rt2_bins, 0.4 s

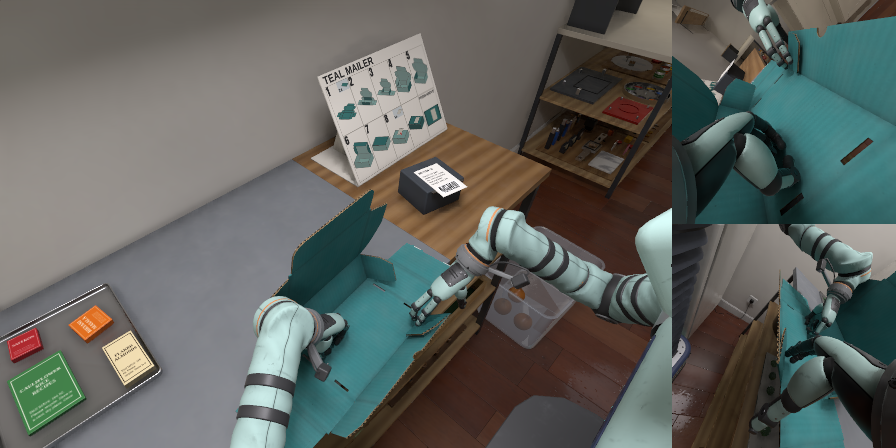R 380 -155 878, 0 0 -100, 39 92 0, 81, tips 13 -10 103, 18 90 104, 3 90 105. L 483 39 849, -1 1 -100, -12 99 1, 5, tips 15 -27 90, 15 -51 90, 6 -37 61. Base. Camera 170 332 1575, 52 -51 -68, -70 -72 0

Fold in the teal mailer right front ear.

0 123 131 128 128 128 120 0 128 128 128 127 123 129 128 128 128 128 128 128 128 128 128 238 128 128 128 128 128 128 128 128 128 128 128 128
